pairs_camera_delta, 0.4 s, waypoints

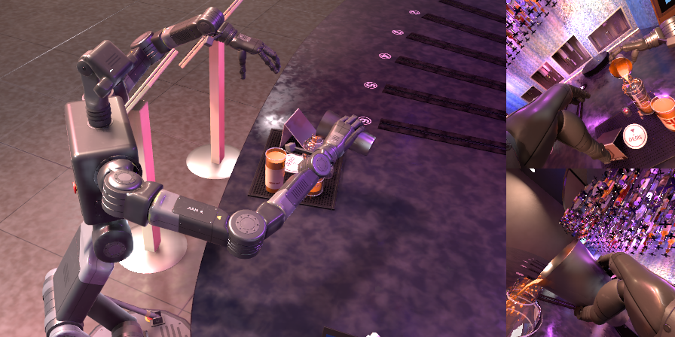R 285 -103 1779, 46 -1 89, 38 -90 -20, 65, tips 17 7 124, 21 88 125, 3 87 125, -13 86 122, -28 84 109. L 20 -310 1887, 32 80 50, -91 11 40, 96, tips 15 12 123, 21 -106 124, 4 -106 125, -13 -107 122, -28 -104 102. Camera 2239, 3 -79 -61

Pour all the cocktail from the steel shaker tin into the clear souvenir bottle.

R: position x=+0 y=+0 z=+0 rotation rx=-0.1 ry=+0.0 rz=+0.0 grip=-14 thumb thumb_x=+1 thumb_y=+46 thumb_z=-11 index index_x=+0 index_y=-27 index_z=-3 middle middle_x=+0 middle_y=-14 middle_z=-2 ring ring_x=+1 ring_y=-6 ring_z=-1 little little_x=+0 little_y=-3 little_z=+0 | L: position x=+0 y=-1 z=+1
